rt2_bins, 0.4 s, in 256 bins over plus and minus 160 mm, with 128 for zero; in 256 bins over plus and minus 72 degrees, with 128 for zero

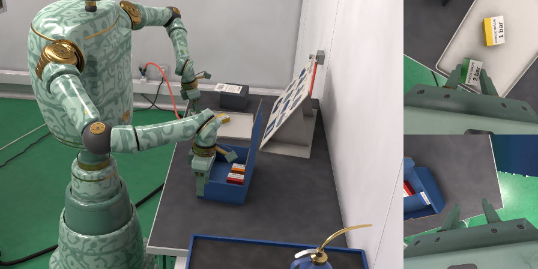R 528 -294 1003, -1 0 -100, 5 -100 0, 50. L 313 342 895, 23 12 -96, 54 -84 2, 41. Base. Camera 864 -1487 1912, -24 83 -51, 96 29 3

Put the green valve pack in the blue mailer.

0 128 128 128 128 128 128 140 147 90 188 128 128 110 182 128 128 128
